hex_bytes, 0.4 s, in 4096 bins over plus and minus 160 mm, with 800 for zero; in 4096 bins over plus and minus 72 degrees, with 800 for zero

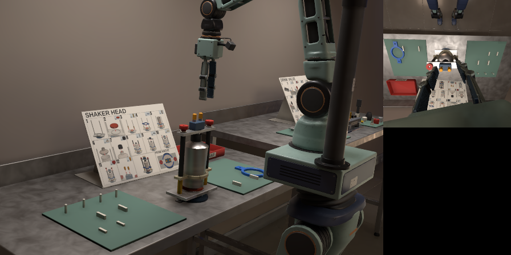R 69 235 1593, 0 100 -1, -40 -1 -92, 56. Base. Camera 619, 1 22 98, 100 -7 0

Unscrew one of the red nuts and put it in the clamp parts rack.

7C46C48827FA80894F98C800800800
